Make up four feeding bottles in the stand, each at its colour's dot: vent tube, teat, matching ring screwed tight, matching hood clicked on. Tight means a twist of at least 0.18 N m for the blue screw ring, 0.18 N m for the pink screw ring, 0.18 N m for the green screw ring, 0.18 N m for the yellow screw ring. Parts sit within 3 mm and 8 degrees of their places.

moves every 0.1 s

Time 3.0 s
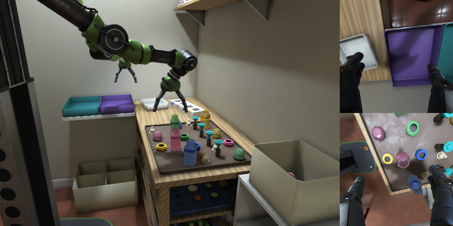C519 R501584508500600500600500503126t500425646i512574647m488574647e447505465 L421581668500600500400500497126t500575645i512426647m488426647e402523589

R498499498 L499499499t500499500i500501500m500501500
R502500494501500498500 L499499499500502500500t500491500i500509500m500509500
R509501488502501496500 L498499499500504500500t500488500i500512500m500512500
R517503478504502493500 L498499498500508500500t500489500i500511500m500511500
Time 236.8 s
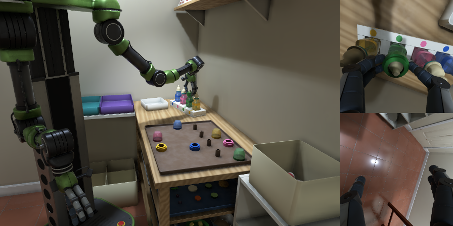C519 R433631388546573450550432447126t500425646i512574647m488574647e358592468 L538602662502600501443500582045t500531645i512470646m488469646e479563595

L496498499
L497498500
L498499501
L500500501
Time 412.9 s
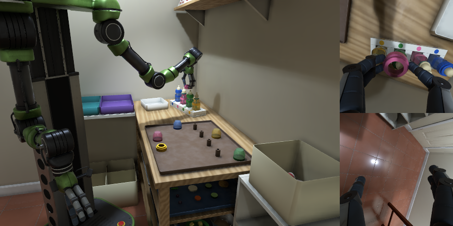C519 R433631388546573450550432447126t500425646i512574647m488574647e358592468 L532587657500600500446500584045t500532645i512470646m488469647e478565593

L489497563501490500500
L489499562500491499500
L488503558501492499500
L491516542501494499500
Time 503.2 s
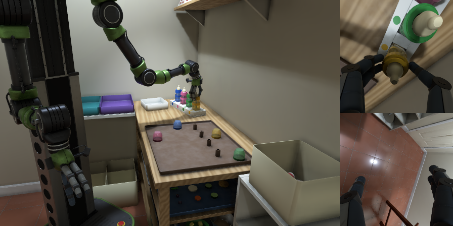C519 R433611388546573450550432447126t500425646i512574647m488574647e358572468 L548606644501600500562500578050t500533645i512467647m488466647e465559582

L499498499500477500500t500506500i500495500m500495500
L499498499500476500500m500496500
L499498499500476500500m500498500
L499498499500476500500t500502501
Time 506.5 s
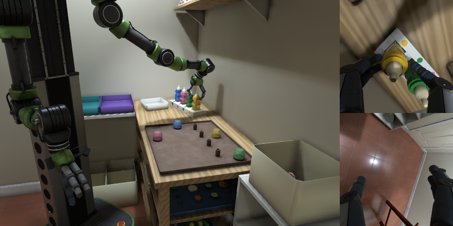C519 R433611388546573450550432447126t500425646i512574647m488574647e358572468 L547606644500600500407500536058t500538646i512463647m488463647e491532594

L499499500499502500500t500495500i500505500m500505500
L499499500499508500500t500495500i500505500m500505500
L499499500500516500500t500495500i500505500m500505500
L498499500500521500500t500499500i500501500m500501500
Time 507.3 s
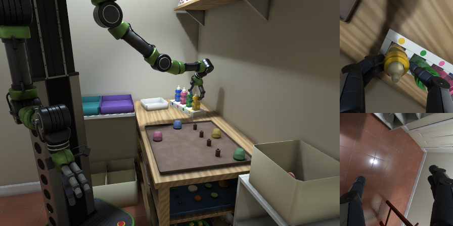C519 R433611388546573450550432447126t500425646i512574647m488574647e358572468 L547606644499600499425500566046t500532645i512468647m488468647e486540590

L499498501501524499500i500509498m500509498
L499498500500524500500
L499499500500524500500
L499499500500524500500
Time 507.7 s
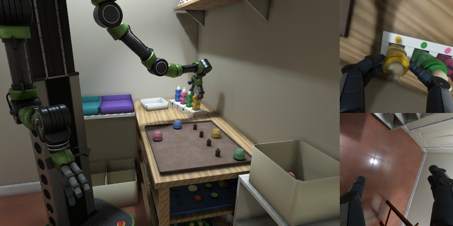C519 R433611388546573450550432447126t500425646i512574647m488574647e358572468 L547606644500600500446500584046t500531645i512468646m488468646e482545587

L498499500500524499500
L498498500500524499500
L498498500501524499500
L498499500501523500500
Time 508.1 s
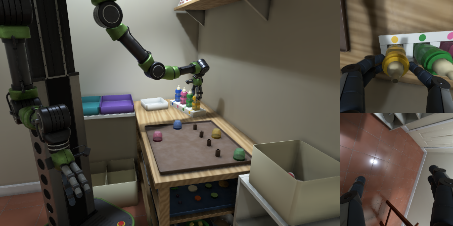C519 R433611388546573450550432447126t500425646i512574647m488574647e358572468 L547606644500600499468501595046t500531645i512469646m488468646e477550585

L499499500501523500500
L499499500500524500500
L499499500500524499500
L499499500500524499500
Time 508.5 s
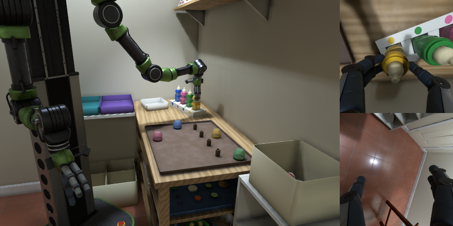C519 R433611388546573450550432447126t500425646i512574647m488574647e358572468 L548606644500600500495500600046t500531645i512469646m488468646e473554583

L499499500500524499500
L499499500500524500500
L499499500500524500500
L499499500500524499500
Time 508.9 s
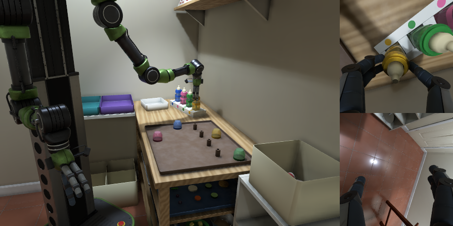C519 R433611388546573450550432447126t500425646i512574647m488574647e358572468 L548606644500600500526501597046t500531645i512469646m488468646e470556582

L499499500500523499500
L499498500500523499500
L499498500500524499500
L499498500500524500500
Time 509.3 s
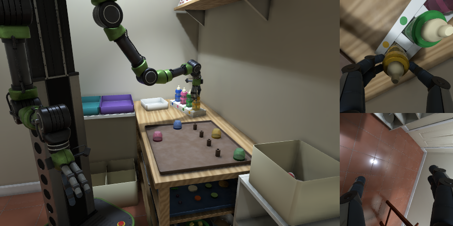C519 R433611388546573450550432447126t500425646i512574647m488574647e358572468 L548606644500600499551500586046t500531645i512469646m488468646e467558582

L498498500500523500500
L499498500500516499500
hold
hold
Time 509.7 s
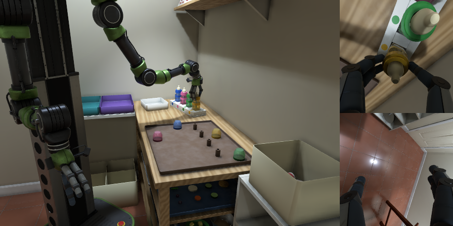C519 R433611388546573450550432447126t500425646i512574647m488574647e358572468 L548606644500600499567500574046t500531645i512469646m488468646e465559583

L499499500500501500500
hold
hold
L498499499t500495499i500504499m500505499
L498499499500498500500t500499500i500500501m500500501
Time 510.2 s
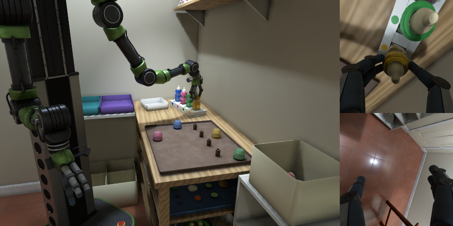C519 R433611388546573450550432447126t500425646i512574647m488574647e358572468 L548606644500600499568500573046t500532645i512468646m488468646e465559583

L498499499500492500500t500501500i500498500m500498500
L498499500500485500500t500503500i500497500m500497500
L498499500500479500500t500504500i500496500m500496500
L499499500500477500500t500507500i500494500m500495500
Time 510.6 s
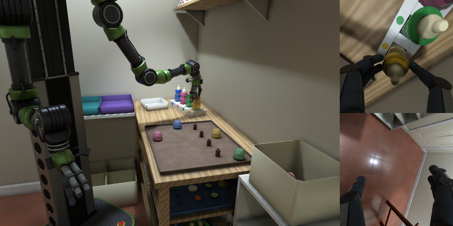C519 R433611388546573450550432447126t500425646i512574647m488574647e358572468 L548606644500600499554501584053t500535645i512465647m488465647e466558582

L499498499501476500500i500496500
L498498499501476500500
L498498499500476500500
L498499500500476500500
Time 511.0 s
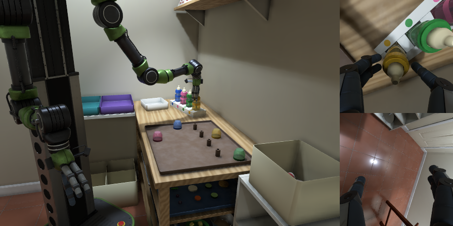C519 R433611388546573450550432447126t500425646i512574647m488574647e358572468 L548606644500600499529500596061t500540645i512462647m488462647e468557582

L499499500500476500500
L499498500500476500500
L498498499500476501500
L498498499500476501500
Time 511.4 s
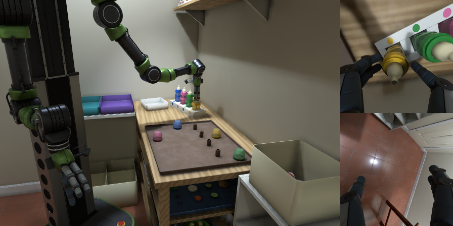C519 R433611388546573450550432447126t500425646i512574647m488574647e358572468 L547606644500600499501501600061t500540645i512462647m488462647e472555583

L499498499500476501500
L499499499500476500500
L499498499501477500500
L498498499501477500500
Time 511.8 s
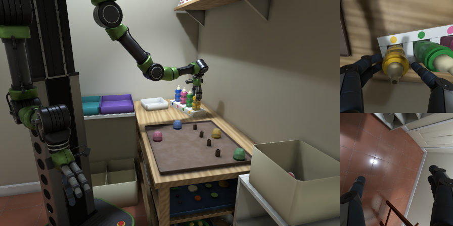C519 R433611388546573450550432447126t500425646i512574647m488574647e358572468 L547606644500600500474500597061t500540645i512462647m488462647e476551584

L498498499500476500500
L498499500500476500500
L498499500500476500500
L498499500500476500500
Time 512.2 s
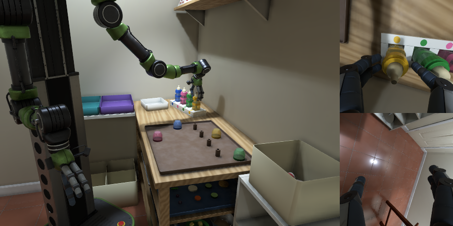C519 R433611388546573450550432447126t500425646i512574647m488574647e358572468 L547606644500600500449500586061t500540645i512462647m488462647e480547586

L499498500500476500500
L499498500500476500500
L499498500500476500500
L498499500500476501500
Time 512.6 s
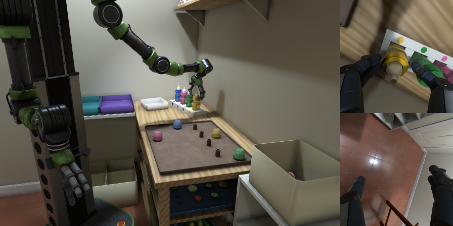C519 R433611388546573450550432447126t500425646i512574647m488574647e358572468 L547606644500600500427500568061t500540645i512462647m488462647e485542589

L498499499500477501500
L498498499500477500500
L498498499500476500500
L498498500500477500500
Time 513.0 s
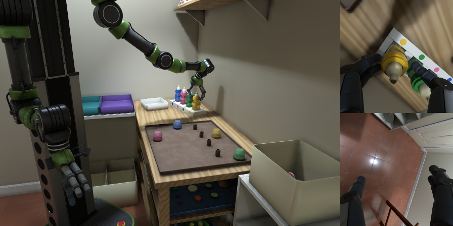C519 R433611388546573450550432447126t500425646i512574647m488574647e358572468 L547606644500600501411500546061t500540645i512462647m488462647e489536592

L499498500499484500500
hold
hold
L499498499500499500500
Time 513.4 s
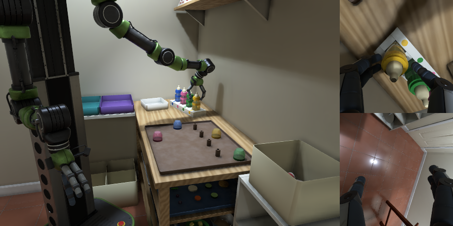C519 R433611388546573450550432447126t500425646i512574647m488574647e358572468 L547606644500600500407500536061t500540645i512462647m488462647e491531594

hold
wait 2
L498499500t500495500i500505500m500505500
hold
L499499500500501499500t500495500i500505500m500505500
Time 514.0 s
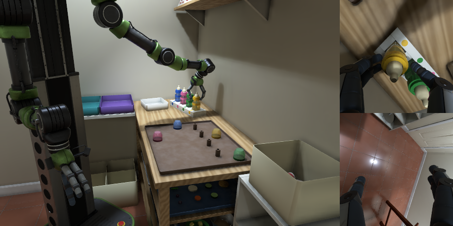C519 R433611388546573450550432447126t500425646i512574647m488574647e358572468 L547606644499600500407499536055t500537645i512465647m488464647e491531594

L499499499500502499500t500495500i500505500m500505500
L498499499500508500500t500495500i500505500m500505500
L498498499500515500500i500505500m500505500
L498498500500521500500t500499500i500501500m500501500
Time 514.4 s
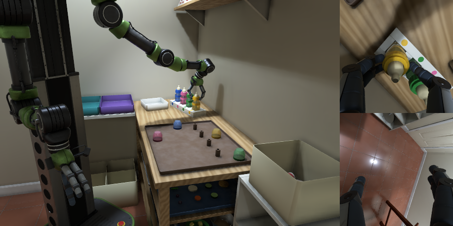C519 R433611388546573450550432447126t500425646i512574647m488574647e358572468 L547606644500600500409500541048t500533645i512468647m488468647e490533593

L498499500500523500500t500495499i500503499m500504499
L498499501501524500500t500491498i500506498m500507498
L498499500501524500500t500490498i500508498m500508498
L499499500501524500500t500490498m500509498
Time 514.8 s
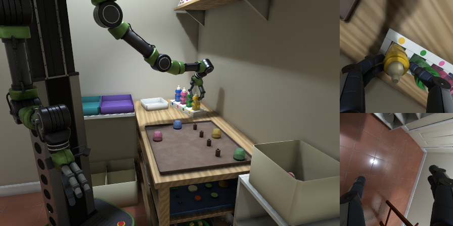C519 R433611388546573450550432447126t500425646i512574647m488574647e358572468 L547606644500600500422500563047t500532645i512469646m488468647e486540590

L499499500500524500500
L499499500500524500500
L499499500500524500500
L499499500501524499500
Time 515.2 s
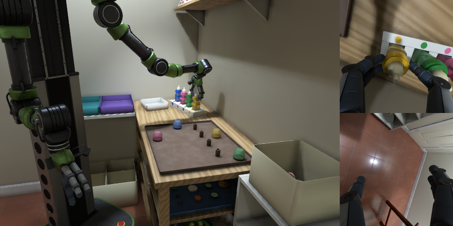C519 R433611388546573450550432447126t500425646i512574647m488574647e358572468 L548606644499600500446500584046t500532645i512469646m488468646e482545587

L499498500501524499500
L499498500500524499500
L499498500500524500500
L498499500500524500500
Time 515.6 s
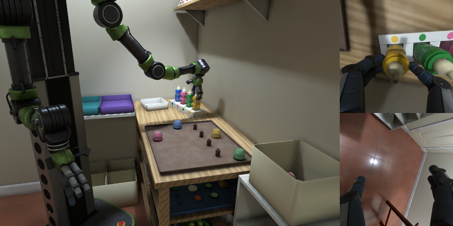C519 R433611388546573450550432447126t500425646i512574647m488574647e358572468 L548606644500600500471500596046t500532645i512469646m488469647e478550585

L498499500500524500500
L498499501500524500500
L499499501500524499500
L499499501500523499500
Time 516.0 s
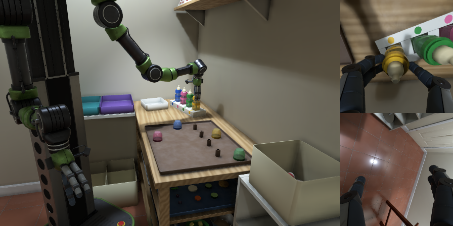C519 R433611388546573450550432447126t500425646i512574647m488574647e358572468 L548606644500600500495500600046t500532645i512469646m488468646e473553583

L499499500501523499500
L499499500501524499500
L499498499500524500500
L499498500500524500500
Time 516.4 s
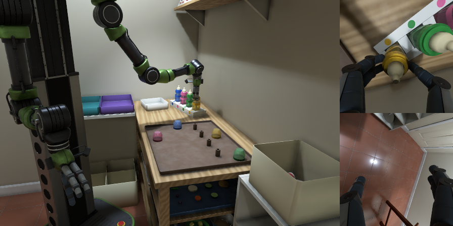C519 R433611388546573450550432447126t500425646i512574647m488574647e358572468 L548606644500600500526500597046t500532645i512469646m488469646e470556582

L499498500500524500500
L499498500500524499500
L499499500500524499500
L498499500500524499500
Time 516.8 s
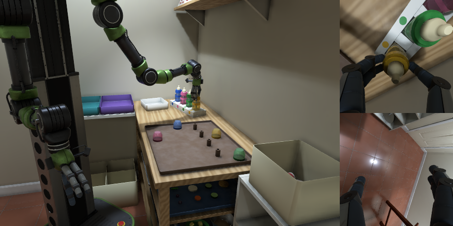C519 R433611388546573450550432447126t500425646i512574647m488574647e358572468 L548606644500600500548500588046t500532645i512469646m488469646e467558582

L498499500500522499500
L498499500500516499500
hold
hold
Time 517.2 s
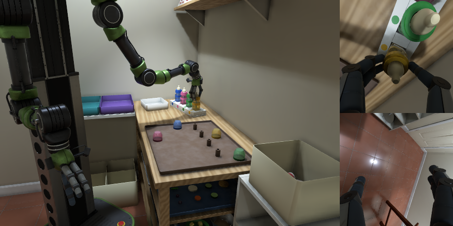C519 R433611388546573450550432447126t500425646i512574647m488574647e358572468 L548606644501600500567500574046t500532645i512469646m488469646e465559582

L499498500
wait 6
Lt500495499i500504499m500504499
L499498499500499500500t500500501i500501500m500501500
L499498500500492500500t500502500i500498500m500498500
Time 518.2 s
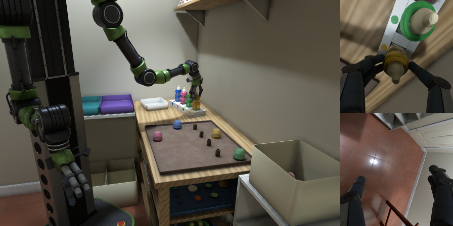C519 R433611388546573450550432447126t500425646i512574647m488574647e358572468 L548606644501600500568500573047t500532645i512469646m488468646e465559582

L499498500500485500500t500503500i500497500m500497500
L498498500500479500500t500503499i500496500m500496500
L499498499501477500500t500505500i500494500m500495500
L499499499500476500500
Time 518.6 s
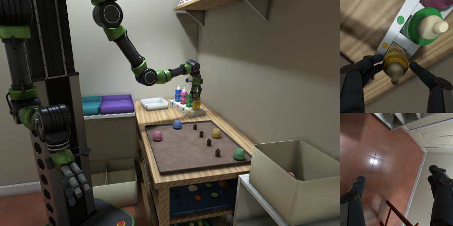C519 R433611388546573450550432447126t500425646i512574647m488574647e358572468 L548606644501600500552500586055t500537645i512465646m488464647e466558582

L499499500500476501500m500497500
L498499500500476501500
L498499499500476500500
L498499499500476500500
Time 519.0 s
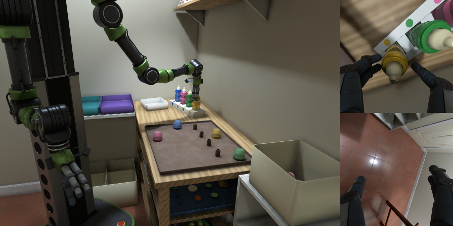C519 R433611388546573450550432447126t500425646i512574647m488574647e358572468 L548606644500600500526500597060t500539645i512462646m488462647e470556582

L498499499500476500500
L498499499500476501500
L499498499501476500500
L499498500501476500500
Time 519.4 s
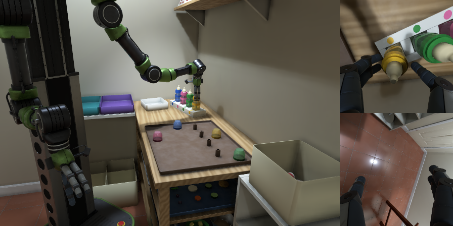C519 R433611388546573450550432447126t500425646i512574647m488574647e358572468 L548606644500600500498500600060t500539645i512462646m488462647e473554583

L498498500500476500500
L498498500500477500500
L498499499500477501500
L499499499500476500500
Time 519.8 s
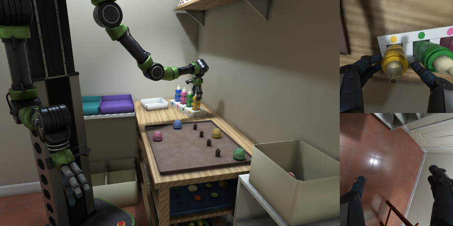C519 R433611388546573450550432447126t500425646i512574647m488574647e358572468 L547606644500600500471500596060t500539645i512462646m488462647e477550584

L499498500500476500500
L499498500500476500500
L498498499500476500500
L499498499500476500500
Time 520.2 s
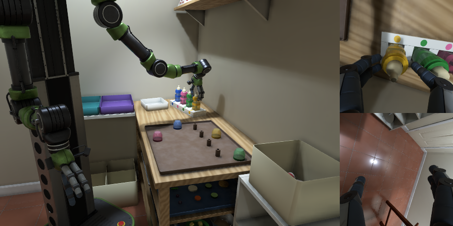C519 R433611388546573450550432447126t500425646i512574647m488574647e358572468 L548606644500600500446500584060t500539645i512462646m488462647e482546587

L498499499500476500500
L499498500500476501500
L498498500500476501500
L498498500499477500500
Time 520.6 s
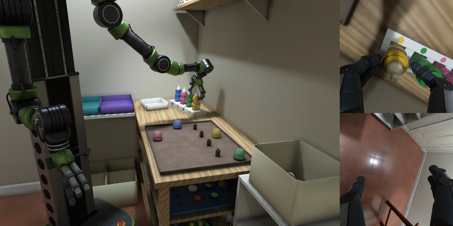C519 R433611388546573450550432447126t500425646i512574647m488574647e358572468 L548606644500600501425499566060t500539645i512462646m488462647e486540590

L498498500500477500500
L498498500500476500500
L498499500500477500500
L498499500500484500500
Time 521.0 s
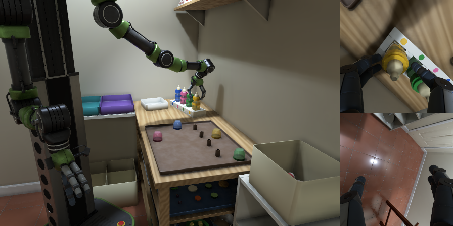C519 R433611388546573450550432447126t500425646i512574647m488574647e358572468 L548606644500600501410499543060t500539645i512462646m488462647e490533593

hold
hold
hold
hold
Lt500496500i500504500m500504500
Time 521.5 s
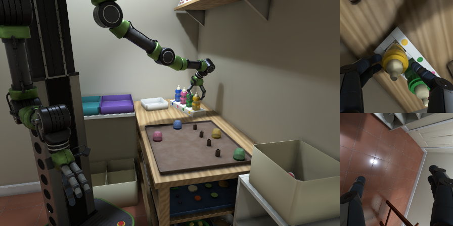C519 R433611388546573450550432447126t500425646i512574647m488574647e358572468 L547606644499600501407499536060t500539645i512462646m488462647e491531594

Lt500495500i500505500m500505500
Lt500495500m500505500
L499499499500502500500t500495500i500505500m500505500
L499499499500508500500t500495500i500505500m500505500
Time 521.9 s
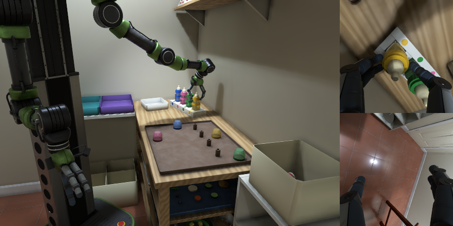C519 R433611388546573450550432447126t500425646i512574647m488574647e358572468 L547606644499600501407499537052t500535645i512466646m488466647e492531594

L498499499500515500500t500495500i500505500m500505500
L498499499500521500500t500501500i500499500m500505500
L498499499500523500500t500498500i500502500m500501500
L499499500500524500500t500494498i500505499m500504499
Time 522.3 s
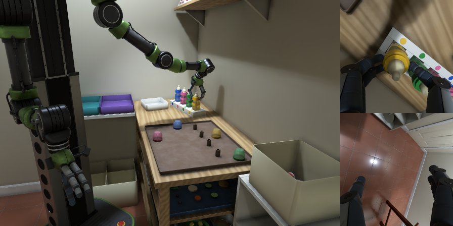C519 R433611388546573450550432447126t500425646i512574647m488574647e358572468 L548606644500600500416499555048t500533646i512466647m488469647e489536591

L498499500500524500500t500489498i500508499m500506499
L498499500500524499500i500508498m500507498
L498498500500524499500t500490498i500509498m500508498
L498499500500524499500
